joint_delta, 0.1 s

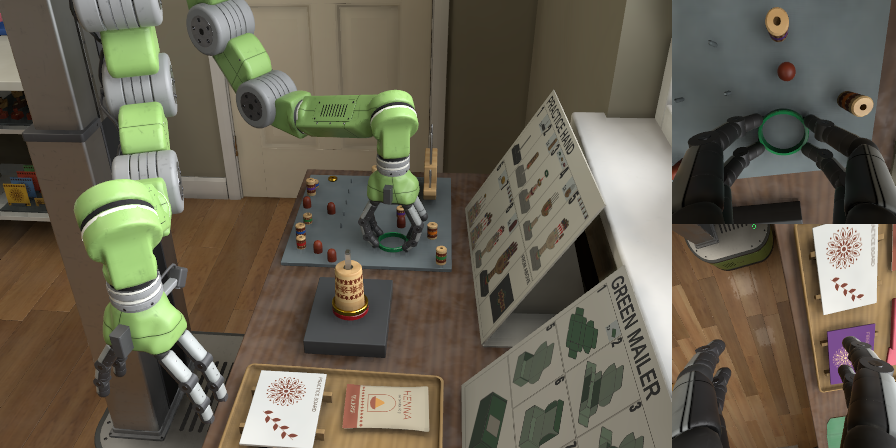R joints 72 -14 56 75 106 164 45, 201 -564 134, 0 1 -100, 98 -20 -1, 126, tips 18 -74 147, 18 74 147, -18 74 147, -18 -74 147. L joints -31 9 19 76 133 129 -25, 458 -33 25, 0 0 -100, 99 -16 0, 45, tips 19 29 146, 18 -32 146, -18 -30 146, -18 29 146. Torso joints 675. Base. Camera 533 -1164 771, -14 84 -53, 99 13 -5

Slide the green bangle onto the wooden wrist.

Ri500500500m500500500 L497494519506479532482485t500492498i500512497m500512497r500490498
